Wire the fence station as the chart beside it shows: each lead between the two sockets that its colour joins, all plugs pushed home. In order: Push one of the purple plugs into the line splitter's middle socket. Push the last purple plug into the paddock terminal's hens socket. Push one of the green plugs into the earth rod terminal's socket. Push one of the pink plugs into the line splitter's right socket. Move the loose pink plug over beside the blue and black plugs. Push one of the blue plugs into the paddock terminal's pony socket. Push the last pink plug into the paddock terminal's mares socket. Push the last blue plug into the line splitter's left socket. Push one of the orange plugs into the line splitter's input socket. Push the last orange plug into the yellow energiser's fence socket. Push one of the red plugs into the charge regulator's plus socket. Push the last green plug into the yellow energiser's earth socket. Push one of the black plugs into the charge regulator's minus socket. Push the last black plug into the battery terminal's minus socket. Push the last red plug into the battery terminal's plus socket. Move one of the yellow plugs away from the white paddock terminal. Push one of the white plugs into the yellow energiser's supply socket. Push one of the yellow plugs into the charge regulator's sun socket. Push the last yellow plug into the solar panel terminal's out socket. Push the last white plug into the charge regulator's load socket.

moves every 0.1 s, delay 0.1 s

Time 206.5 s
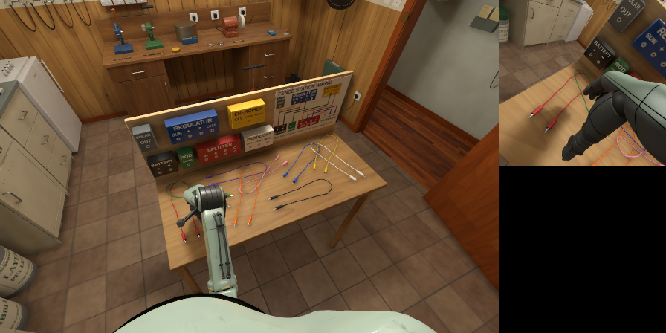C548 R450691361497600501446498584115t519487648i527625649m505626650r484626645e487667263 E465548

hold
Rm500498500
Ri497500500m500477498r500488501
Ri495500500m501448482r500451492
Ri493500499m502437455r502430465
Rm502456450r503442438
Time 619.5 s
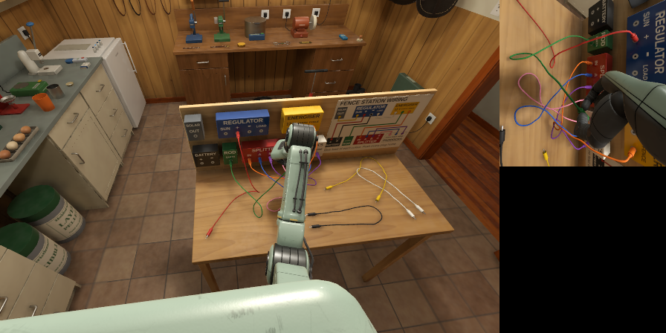C548 R544663396550585518429528564000t522542629i524569630m508554576r487551568e523644299 E583548

R512487515499485498500
R512488514499485498500
R511489513499486498500
R511490512499486498500
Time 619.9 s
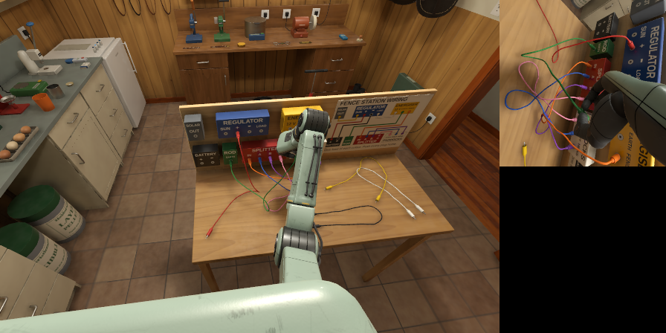C548 R550658403547584528417532545000t522542629i524569630m508554576r487551568e528637306 E583548

R510490511499485498500
R510491510500485498500
R510491510500485498500
R510491511499485497500
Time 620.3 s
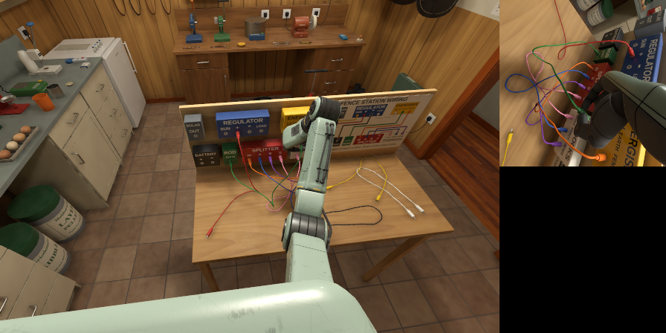C548 R554653409543583537410536525000t522542629i524569630m508554576r487551568e533629311 E583548

R509491512499486497500
R509492513500486498500
R508493515500487498500
R506494516500490498500
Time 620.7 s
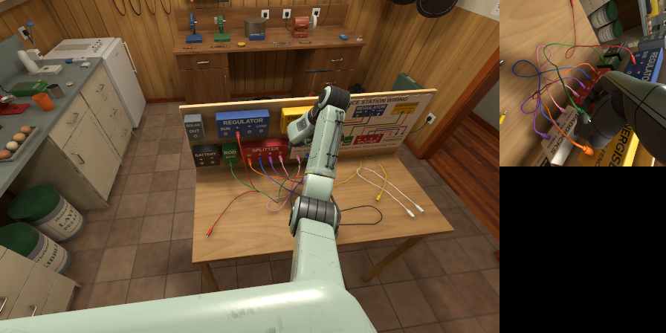C548 R559650415537581545408539504000t522542629i524569630m508554576r487551568e537619317 E583548

R502495516500494499500
R499497516500497500500
R498499513
R499499510
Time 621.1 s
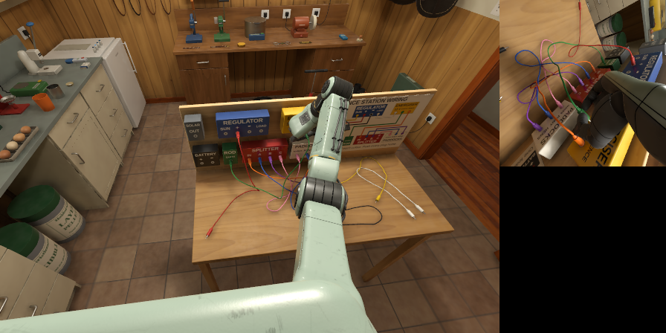C548 R560648423533581548409541494000t522542629i524569630m508554576r487551568e539608322 E583548

R499499506t500507497
R499499504t500506498i501494497
Rt501505498i501495497
Rt501503499i501496498
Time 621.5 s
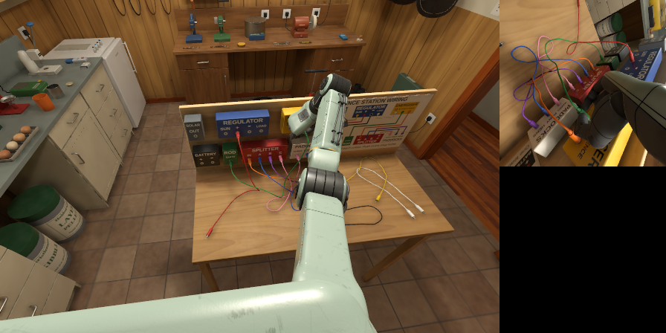C548 R560648427533581548409541494000t522542629i524569630m508554576r487551568e539604324 E583548

Rm500499501r500500501
Rt500504498m500499502
hold
hold
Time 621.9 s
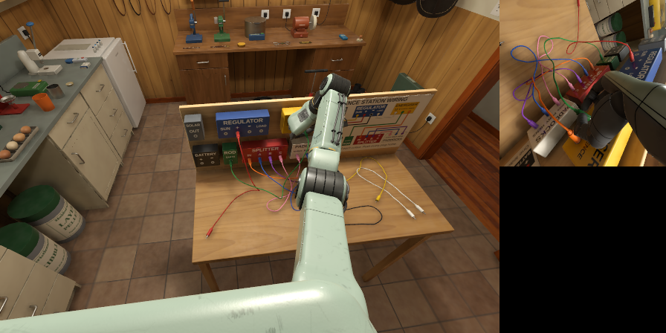C548 R560648427533581548409541494000t522542629i525568630m508553577r487551569e539604324 E583548

hold
hold
R501501500i500497499m500500501r500499501
R501503501
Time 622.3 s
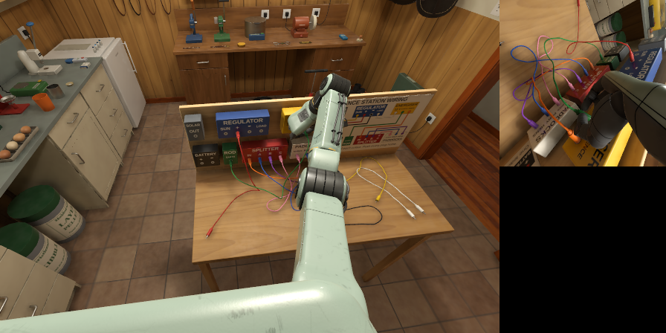C548 R560648427533581549409541494000t522542629i525568630m508553578r487551569e539604324 E583548

R501505501
R500505501
R500505502
R500505502
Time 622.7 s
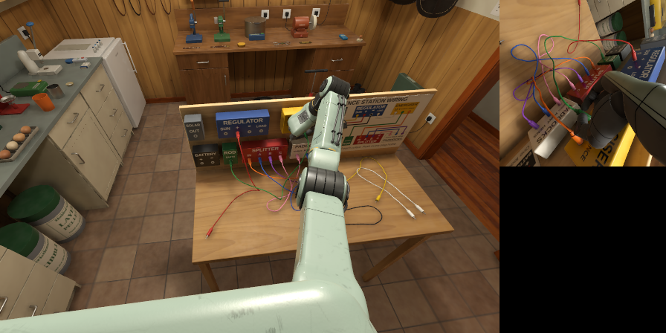C548 R560650427533581548409541494000t522542629i524569631m508553579r487550570e539603325 E583548

R500504502
R500503501
R500501501
R500501500
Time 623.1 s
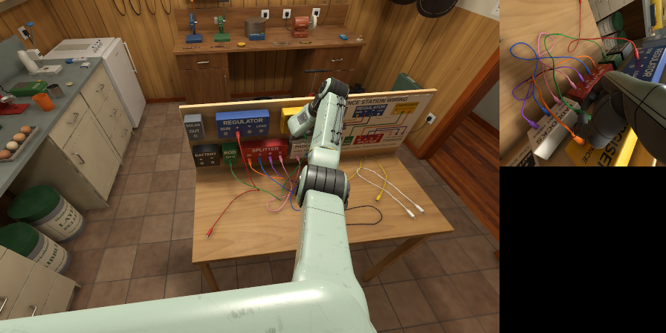C548 R560652428533581548409541494000t522542629i524569631m508553579r487550570e539602325 E583548

hold
Ri501496498
Rt501505497i501495497m500501499r500501499
Rt501506497m500501498
Rr500501498
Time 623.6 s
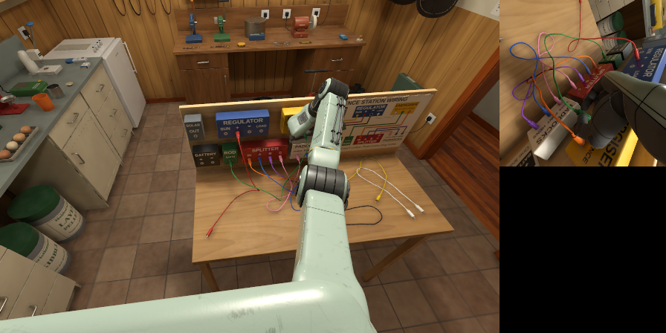C548 R560652428533581549409541494000t522542629i525568631m508553578r487551569e539602325 E583548

Rm500500498
R500499500
R499499501t500504498i500496498
R499499502m500500501r500499501
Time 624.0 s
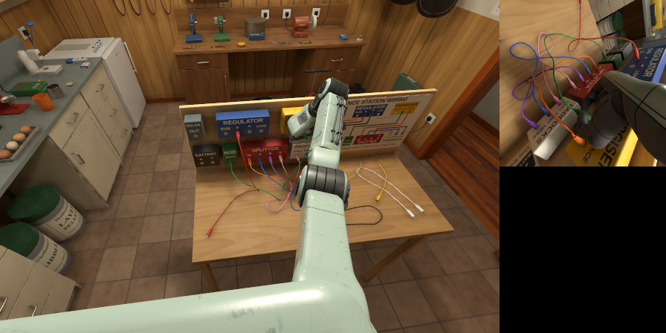C548 R560652428533581549409541494000t522542629i524568630m508554576r487552568e539602325 E583548

Rt501505498i501496498
R500499502t501506498i501495498r500500501
R499498501t501507497i501494497r500501500
Rm500500499
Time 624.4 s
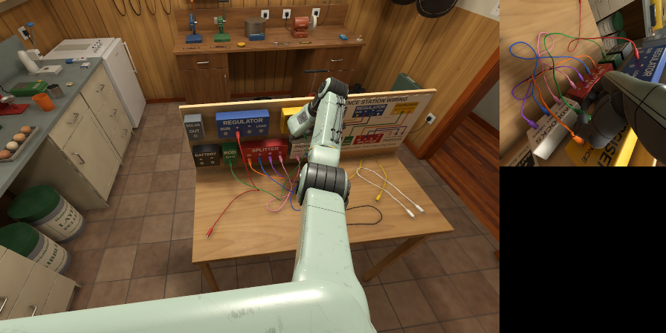C548 R560652429533581549409541493000t523542629i525568631m508554577r486551568e539601326 E583548

R498497500t500508496i501493496r500501499
R498496499
R498496499
R499497499499500500500t501508496
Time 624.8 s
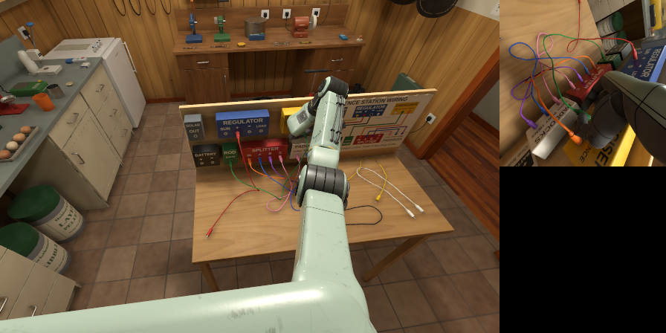C548 R559650428533581549409541494000t522542629i524568631m508554576r486552567e539602325 E583548

R499497499t501506497i501494497
R499497499
hold
Rt501505498i501496498
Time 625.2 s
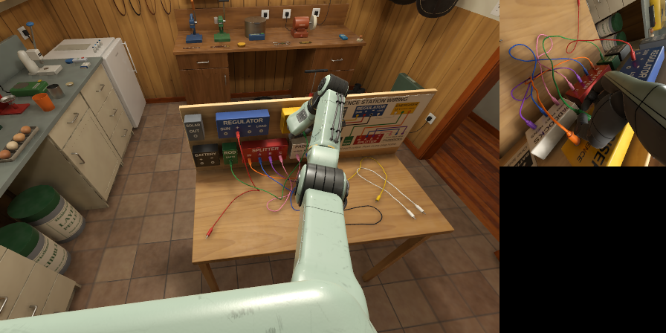C548 R559649428533581548409541493000t522542629i524568631m508554576r486552567e538602325 E583548

Rt501504498m500500501r500499501
Rr500499502
Rm500499502
R501502500
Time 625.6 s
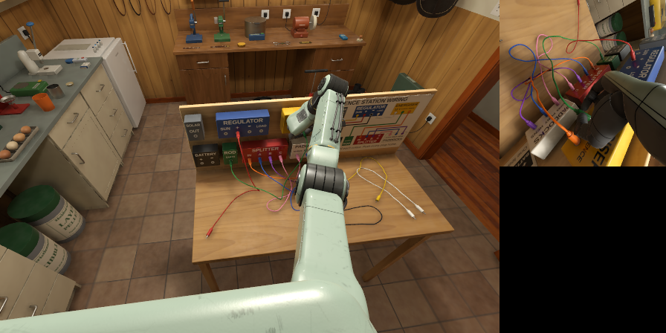C548 R559649428533581548409541493000t522542629i525568631m508554577r486551569e538601325 E583548

R502504500
R502505500t500505498
R502505500t500506497i500495497m500501499r500500499
R502504500i501495497
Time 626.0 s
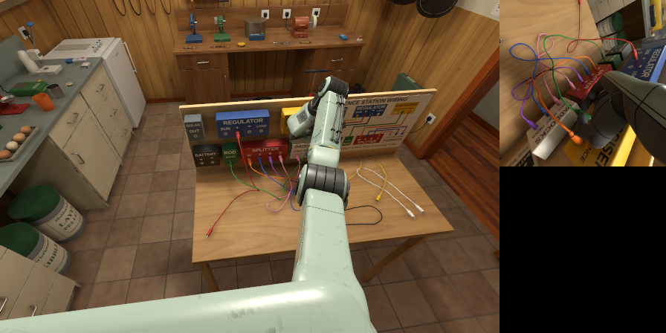C548 R560651428533581548409541493000t522542629i525568631m508553578r486551569e539601325 E583548

R501502501m500501498
Rt501504498i501496499m500500499
R500500501m500500501
R499500502t501505497i501495498m500500501
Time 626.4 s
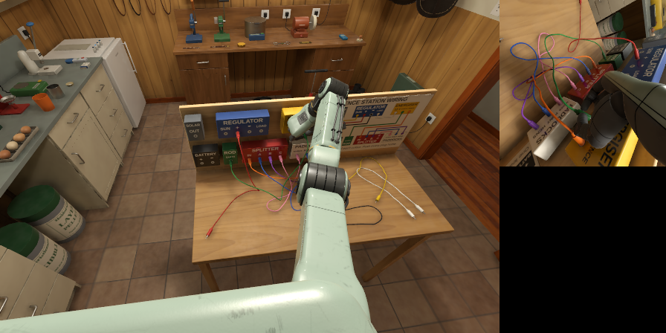C548 R560652429533581548409541493000t522542629i525568631m508554576r486551568e539601326 E583548

R499499502t501506497i501495497
Rt501507496i501494496m500500499
Ri501493496
Rt501508496r500501499
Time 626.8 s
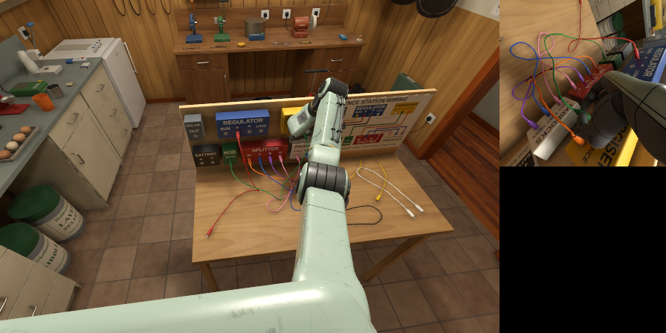C548 R560652429533581548409541493000t523542629i525568631m508554577r486551568e539600326 E583548

Rm500500499
R500499502500500499500
R500499501501500499500
R500499500502500498500
R500500501503499497500
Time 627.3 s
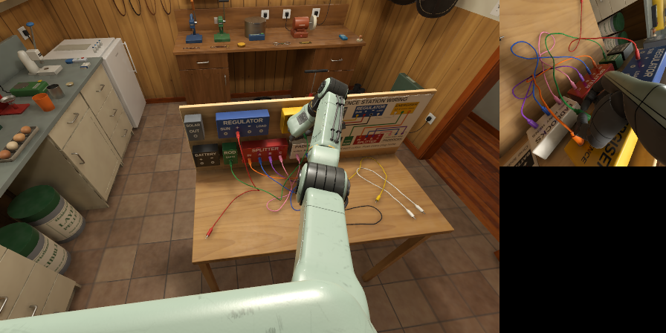C548 R560652429533580549409542493000t523542629i525568631m508554576r486552567e539601326 E583548

R500500501505498496500
R500501501505498496500
R500501501505498497500
R500500501503498498500t500506497i500495497
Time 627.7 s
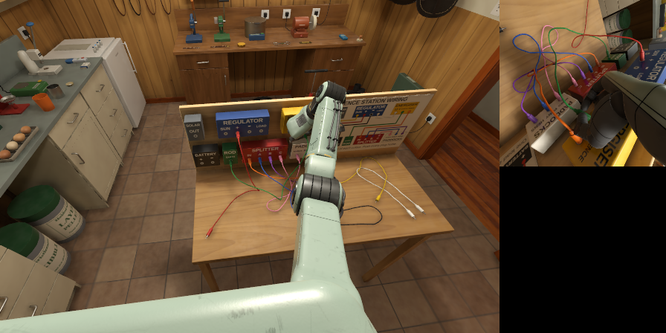C548 R560652430536575555412547493000t523542629i525568631m508554576r486552567e537608323 E583548

hold
R500500500t500505498
Rt500506497
Ri501494497
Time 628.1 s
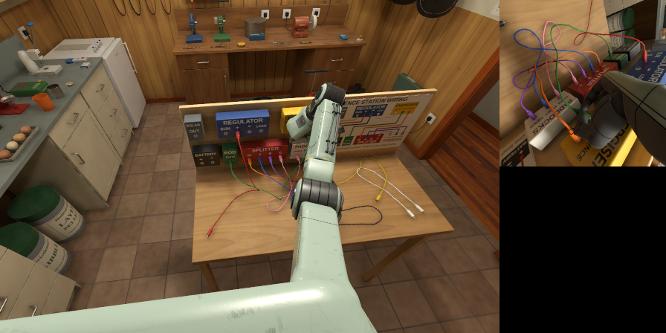C548 R560652430536573558413549493000t523542629i524569631m508554576r486552567e537610322 E583548

hold
hold
R500499499
hold
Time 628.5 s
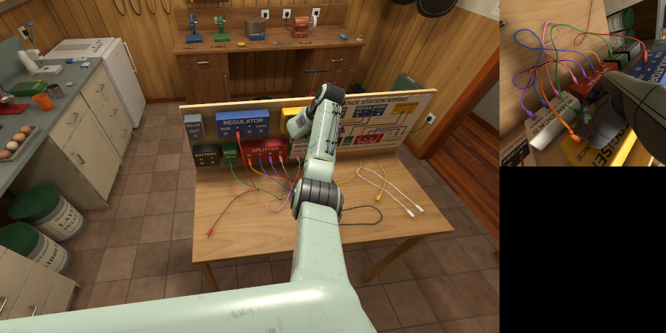C548 R560652430536573558413549493000t522542629i524569631m508554576r486552567e537610322 E583548

R499498498t500505498i501495498
R498497497t500504498i501496498m500500501r500500501
R498496497m500500502r500499502
R498496498m500499502r500499502
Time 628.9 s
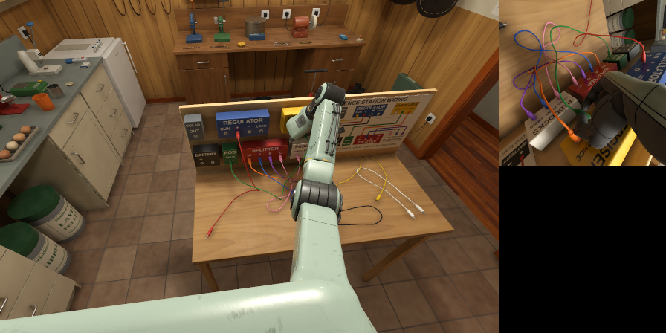C548 R560651429536573558413549493000t522542629i524569631m508554576r486552567e537611322 E583548

R498496498m500499502
R499496499
R499497499
R499497499
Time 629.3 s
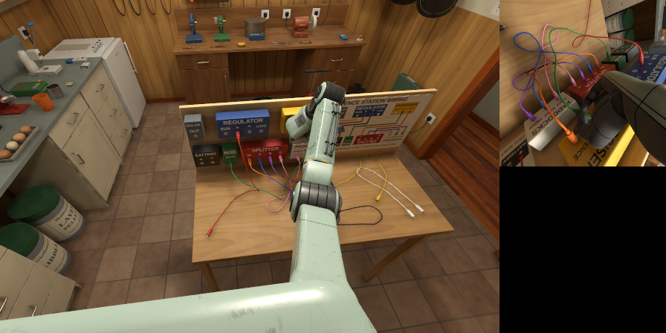C548 R559649429536573558413549493000t522542629i525569631m508553578r486551569e536612321 E583548

hold
hold
hold
R500500497
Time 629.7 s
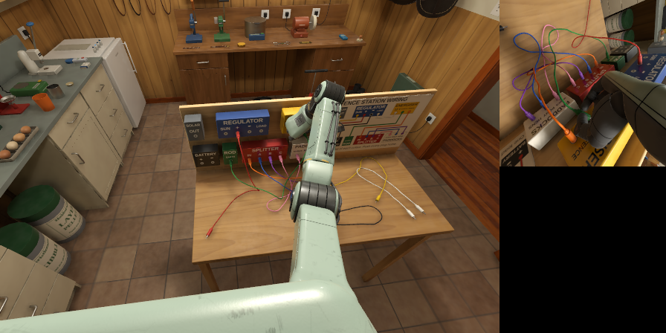C548 R559649428536573558413549493000t522542629i525569631m508553578r486551569e536612321 E583548

R500500494
R500501489
R499502485
R498505480500502500500r500500501
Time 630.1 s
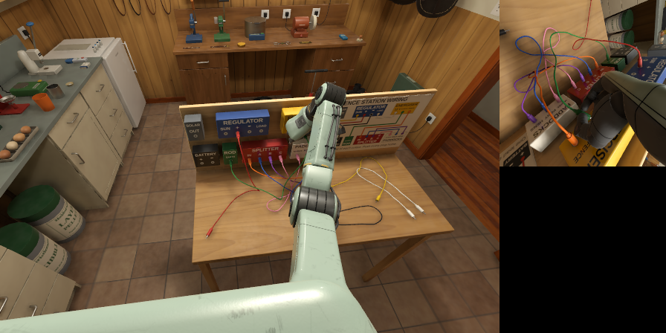C548 R559649425536573558413549493000t522542629i525569631m508553578r486551569e536615320 E583548

R496509477500504501500t501505497i501495497m500501499r500501500
R493513477499507503500t501506497i501494497r500500499
R491515479499509504500t501507497m500501498r500500498
R490516481499511504500t501508496i501493496
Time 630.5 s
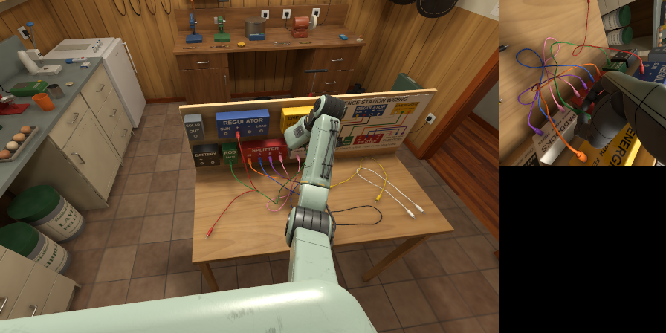C548 R556653415538574555411546500000t522542629i525568631m508554578r486551569e534626313 E583548

R489517482499512504500i501492496
R488518483499512505500r500501500
R488519483499512505500
R488519484499512505500
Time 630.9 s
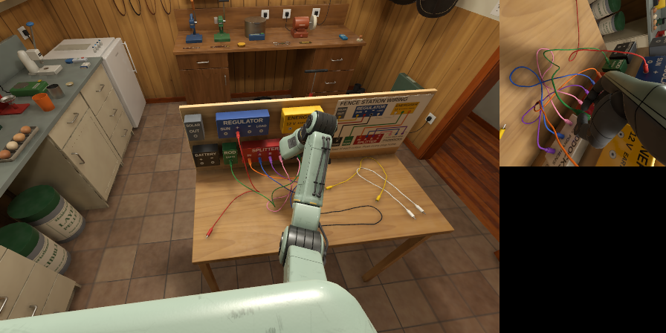C548 R551661406542578547410540516000t522542629i524568631m508554576r486552568e530637305 E583548

R488518484499511505500
R488518484499509504500
R488518484499507503500
R487517483498505503500
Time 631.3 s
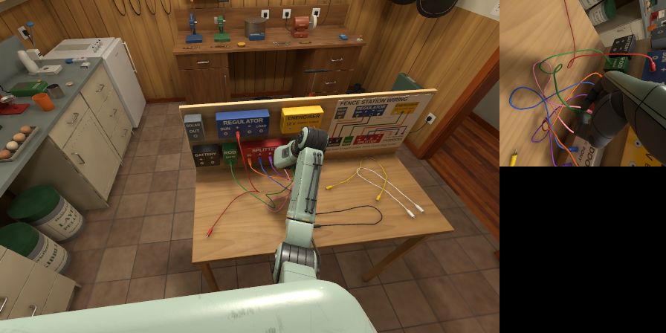C548 R545670399544581539411534529000t522542629i524568631m508554576r486552568e526645298 E583548

R487517482498502503500
R487517482498501503500i501494496m500500499
R488516482498500503500t501505498i501496498
R488516481498499503500t501504498m500500501r500499500
